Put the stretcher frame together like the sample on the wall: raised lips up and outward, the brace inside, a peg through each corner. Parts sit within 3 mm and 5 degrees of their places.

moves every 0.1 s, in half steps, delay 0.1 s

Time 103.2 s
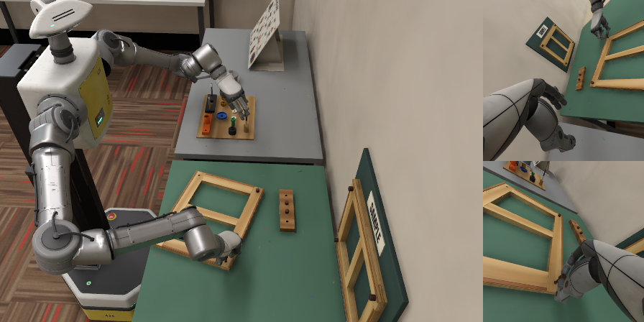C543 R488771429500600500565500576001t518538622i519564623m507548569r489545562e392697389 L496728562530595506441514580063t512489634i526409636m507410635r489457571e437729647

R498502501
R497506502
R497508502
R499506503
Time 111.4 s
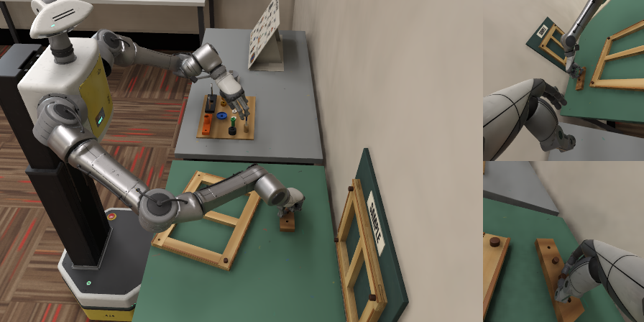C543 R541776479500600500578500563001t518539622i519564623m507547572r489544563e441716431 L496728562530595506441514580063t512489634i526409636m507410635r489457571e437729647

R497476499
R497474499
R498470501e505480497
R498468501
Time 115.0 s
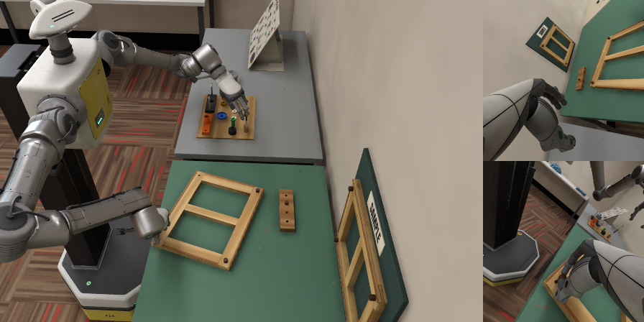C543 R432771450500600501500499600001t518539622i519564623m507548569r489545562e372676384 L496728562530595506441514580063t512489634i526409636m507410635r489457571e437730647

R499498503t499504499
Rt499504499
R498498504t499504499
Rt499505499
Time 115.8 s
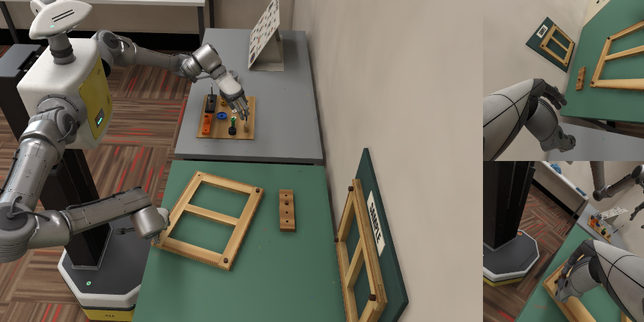C543 R432771450500600501500499600001t518539622i519564623m507548569r489545562e372676384 L496728562530595506441514580063t512489634i526409636m507410635r489457571e437730647

R499508503t499504499
Rt499504499
Rt499504499
Rt499505498
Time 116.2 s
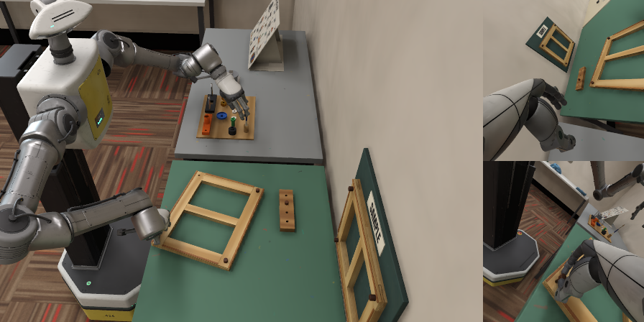C543 R432772450500600501500499600001t518539622i519564623m507548569r489545562e373678384 L496728562530595506441514580063t512489634i526409636m507410635r489457571e437730647

Rt499505498
R498500501t499504499
R498502501t499504499
R498504501t499504499
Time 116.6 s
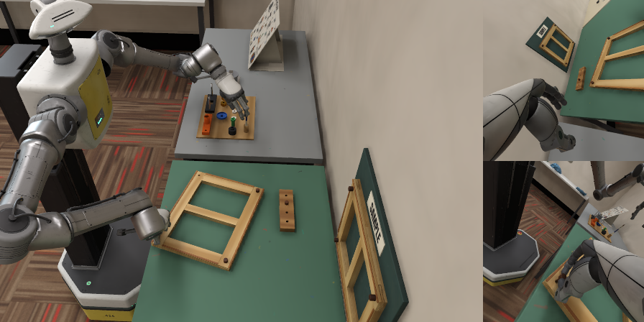C543 R432772450500600501500499600001t518539622i519564623m507548569r489545562e373678384 L496728562530595506441514580063t512489634i526409636m507410635r489457571e437730647

R498506501t499505498
Rt499505498
R497502502t499504498
Rt499504499
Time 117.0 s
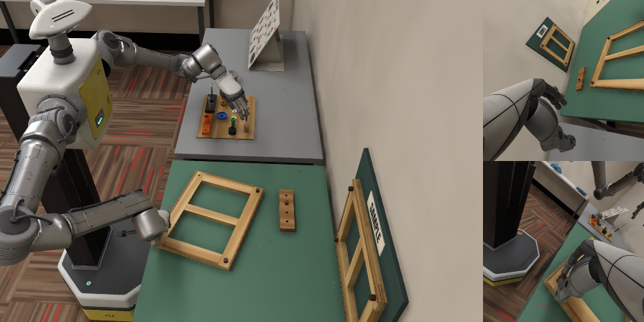C543 R432774450500600501500499600001t518539622i519564623m507548569r489545562e373679384 L496728562530595506441514580063t512489634i526409636m507410635r489457571e437730647

Rt499504499
Rt499504499
R498500501t499504499
R498506501t499504499
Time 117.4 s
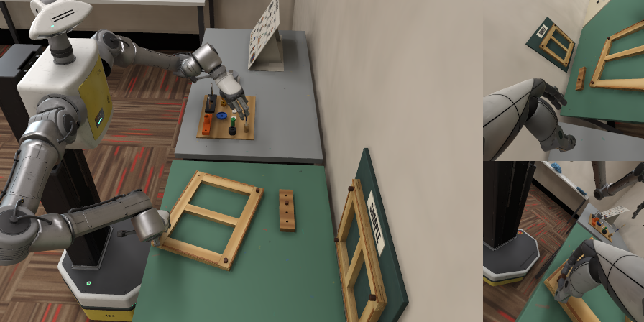C543 R432774450500600501500499600001t518539622i519564623m507548569r489545562e373679384 L496728562530595506441514580063t512489634i526409636m507410635r489457571e437730647

R498512501t499505498
R498514501t499505498
R498512501t499505498
Rt499504499
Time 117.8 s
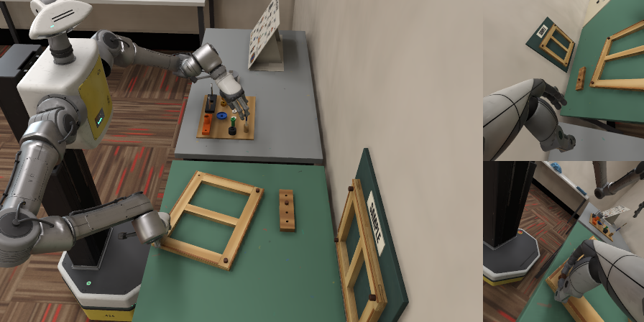C543 R432776450500600501500499600001t518539622i519564623m507548569r489545562e373681384 L496728562530595506441514580063t512489634i526409636m507410635r489457571e437730647

Rt499504499
Rt499504499
Rt499505499
Rt499502499i500498499
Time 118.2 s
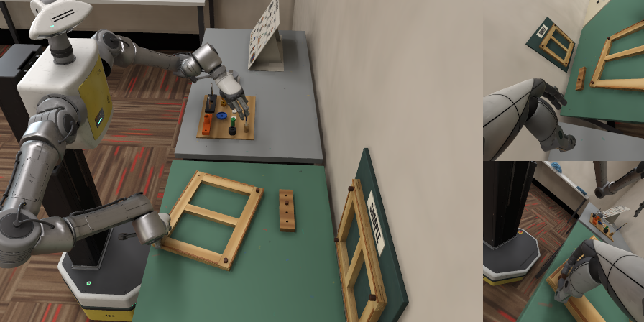C543 R432777450500600501500499600001t518539622i519564623m507548569r489545562e373682384 L496728562530595506441514580063t512489634i526409636m507410635r489457571e437730647

Rt500500499i500499500
Rt500499500i500501500
Rt500499500
Rt500499500i500501500
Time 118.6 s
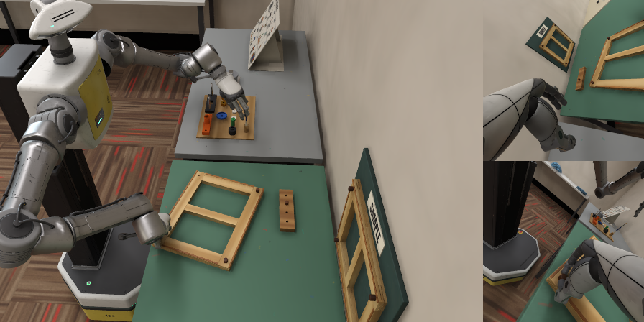C543 R432777450500600501500499600003t518538622i519565623m507548569r489545562e373682384 L496728562530595506441514580063t512489634i526409636m507410635r489457571e437730647

Rt500499500i500502500
Rt500497500i500503500
Rt500498500i500503500
hold
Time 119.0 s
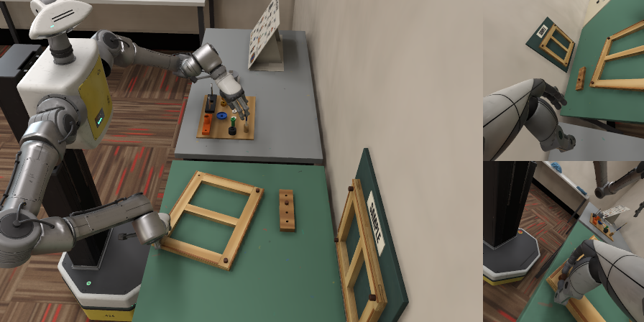C543 R432777450500600501500499600006t517535622i519568623m507548569r489545562e373682384 L496728562530595506441514580063t512489634i526409636m507410635r489457571e437730647

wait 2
R498496504
R499480503
R502454503t500498500i500499500m500499503r500499503
R525446510500506500500m500499506r500499506
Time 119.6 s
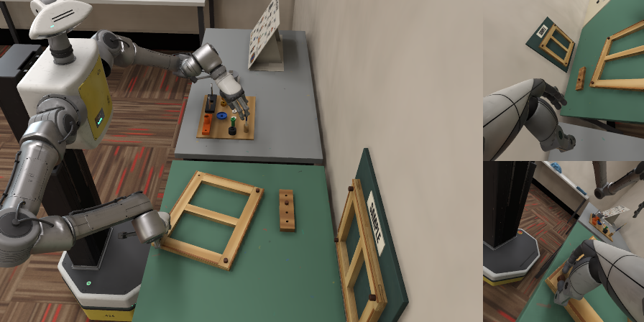C543 R432773450500600500500500600008t517535622i519569623m507548570r489545562e373678384 L496728562530595506441514580063t512489634i526409636m507410635r489457571e437730647

R560460524500516500500m500500507r500499506
R588480534500522500500i499500500m500500507r500499505
R601492536500522500500r500499504
R602496537500524500500
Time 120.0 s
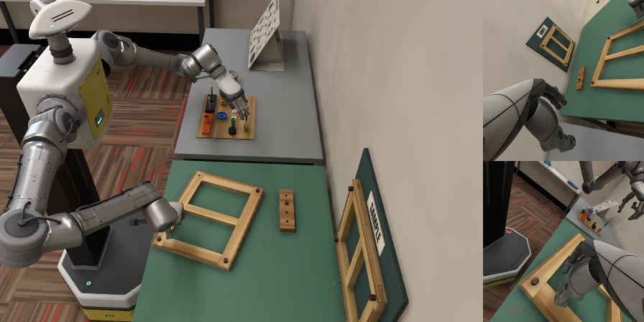C543 R446768455499600500511500599008t517533622i518568623m507547578r489544569e378683384 L496728562530595506441514580063t512489634i526409636m507410635r489457571e437730647

R600498538499524498500m500500501
R600498538499524498500
R601498540501524497500e573550529
R600498538501524497500
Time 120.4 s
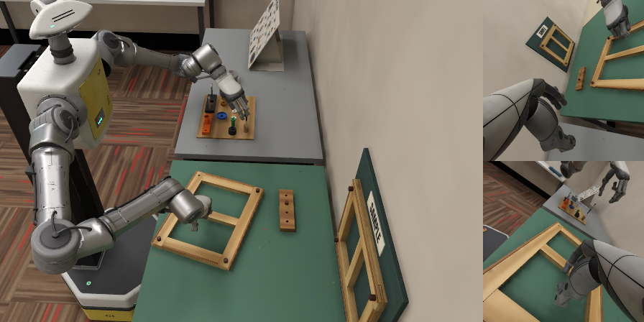C543 R467767462499600500527500596008t517533622i518568623m507547579r489543571e391696388 L496728562530595506441514580063t512489634i526409636m507410635r489457571e437730647

R602498537498524497500
R600498538498524497500
R600498538500524496500
R600498538501526497500
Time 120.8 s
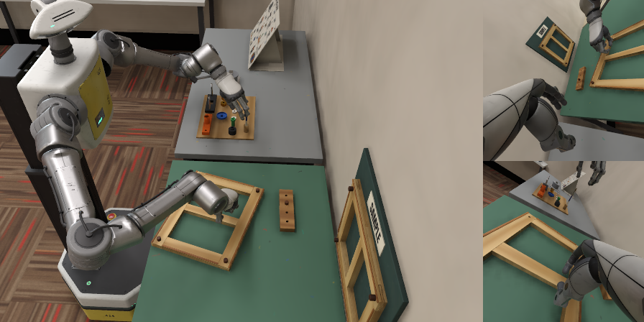C543 R488767470499600500543500590008t517533622i518568623m507547579r489543571e406705396 L496728562530595506441514580063t512489634i526409636m507410635r489457571e437729647

R602498537499526498500
R602498537499524498500
R602498537498524497500
R599498537498524497500
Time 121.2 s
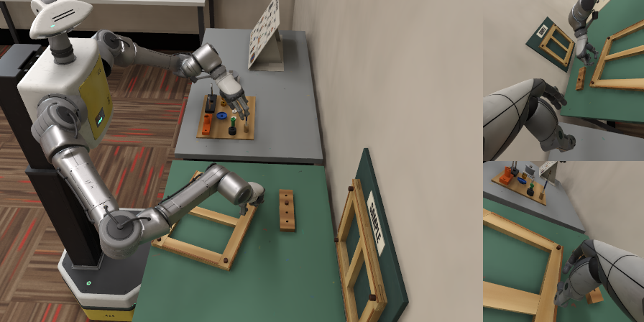C543 R512767479498600501560500580008t517533622i518568623m507547579r489543571e425712411 L496728562530595506441514580063t512489634i526409636m507410635r489457571e437729647

R599498537498524497500
R599500537500524496500
R599500537500524496500
R584506532498520497500
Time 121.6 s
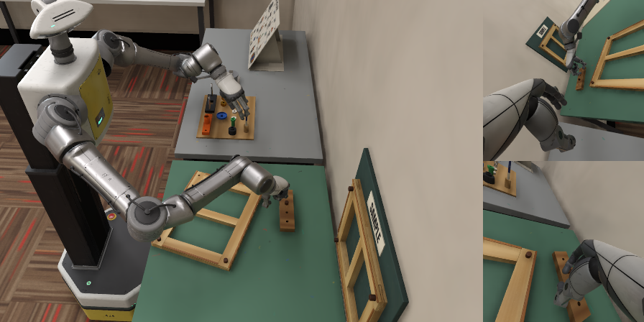C543 R530768485499600501571500570008t517533622i518568623m507547579r489543571e435714422 L496728562530595506441514580063t512489634i526409636m507410635r489457571e437729647

R559518522498514497500
R532522513498510497500
R512514504
hold
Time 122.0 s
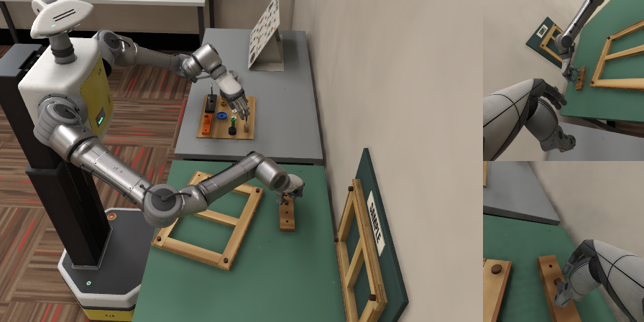C543 R541771490499600500578501563008t517533622i518568623m507547579r489543571e443715434 L496728562530595506441514580063t512489634i526409636m507410635r489457571e437729647

R496500498
hold
R497504499
R497514499
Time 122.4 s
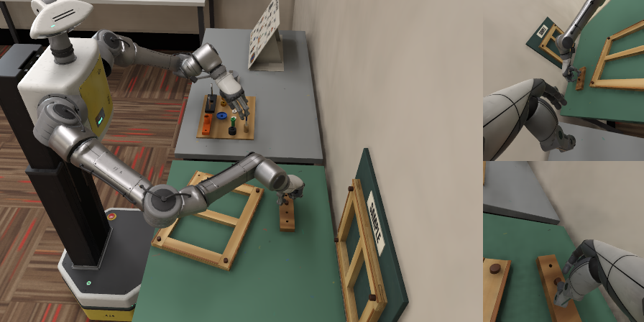C543 R541771489500600500578500563008t517533622i518568623m507547579r489543571e443716435 L496728562530595506441514580063t512489634i526409636m507410635r489457571e437729647

R497522499
R497524499
R497518499
hold
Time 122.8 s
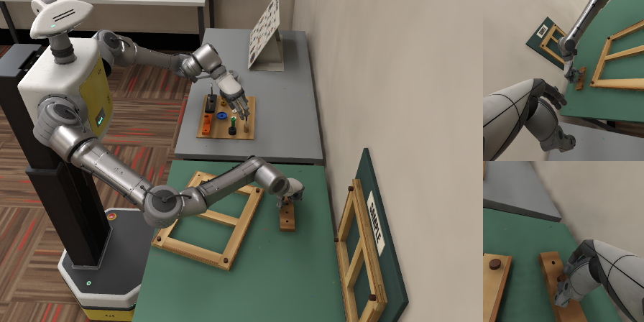C543 R541776489500600500578500563008t517533622i518568623m507547579r489543571e443718436 L496728562530595506441514580063t512489634i526409636m507410635r489457571e437729647

hold
Ri500500501
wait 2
Rt500501500i500499500
Rt501505500i501495500
hold
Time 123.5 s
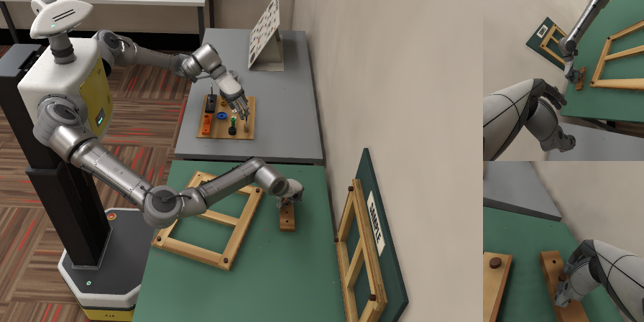C543 R541776489500600500578500563008t517533622i518568624m507547579r489543571e443718436 L496728562530595506441514580063t512489634i526409636m507410635r489457571e437729647

Rt501505500i501495500
Rt500501500i500498500
Rt500502499i500497498
Rt500504498i500495497m500500497r500500497
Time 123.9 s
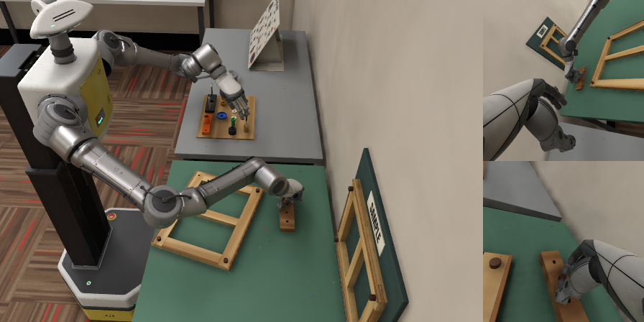C543 R541776489500600500578500563002t517537622i519564624m507547579r489543571e443718436 L496728562530595506441514580063t512489634i526409636m507410635r489457571e437729647

hold
Rt500505499m500500496r500500497
Rt500505499i501496499m500500497r500500497
Rt500505499m500500497r500500497
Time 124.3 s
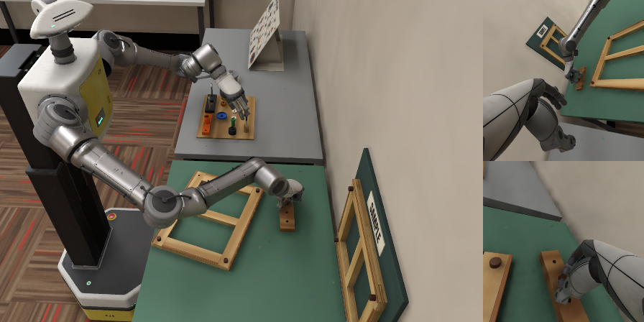C543 R541776489500600500578500563001t518538622i519563623m507547576r489543568e443718436 L496728562530595506441514580063t512489634i526409636m507410635r489457571e437729647

Rt500504499m500500497r500500497
hold
R498494501t500504499m500500497r500501498
R498486501
